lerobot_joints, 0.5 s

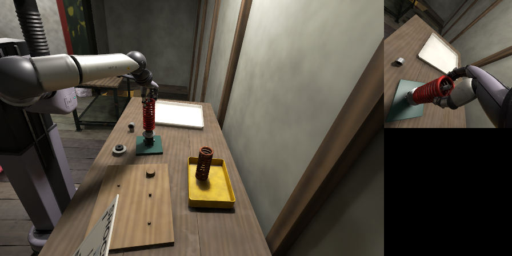R joints 126 49 69 108 -58 -54 -14, 462 -42 230, -1 0 -100, 42 91 -1, 45, tips 13 10 105, 20 68 105, 5 68 105, -9 36 47. Torso joints 753. Base. Camera 572 -757 539, 10 86 -50, 99 -5 12
{"j1.pos": 126.1, "j2.pos": 49.4, "j3.pos": 68.7, "j4.pos": 107.8, "j5.pos": -58.0, "j6.pos": -54.3, "j7.pos": -13.8, "grip.pos": 56, "thumb_x.pos": 12.7, "thumb_y.pos": 9.8, "thumb_z.pos": 104.8, "index_x.pos": 19.8, "index_y.pos": 67.9, "index_z.pos": 105.5, "middle_x.pos": 5.1, "middle_y.pos": 67.9, "middle_z.pos": 105.4, "ring_x.pos": -8.7, "ring_y.pos": 35.7, "ring_z.pos": 47.3, "t1.pos": 752.6, "forward.pos": 0.0, "left.pos": 0.0, "turn_left.pos": 0.0}

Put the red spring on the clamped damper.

{"j1.pos": 124.3, "j2.pos": 50.1, "j3.pos": 66.0, "j4.pos": 110.3, "j5.pos": -60.8, "j6.pos": -50.0, "j7.pos": -13.4, "grip.pos": 38, "thumb_x.pos": 15.3, "thumb_y.pos": 45.1, "thumb_z.pos": 94.6, "index_x.pos": 18.1, "index_y.pos": 48.8, "index_z.pos": 102.3, "middle_x.pos": 4.9, "middle_y.pos": 49.8, "middle_z.pos": 100.3, "ring_x.pos": -8.7, "ring_y.pos": 35.4, "ring_z.pos": 48.0, "t1.pos": 752.8, "forward.pos": 0.0, "left.pos": 0.1, "turn_left.pos": 0.0}
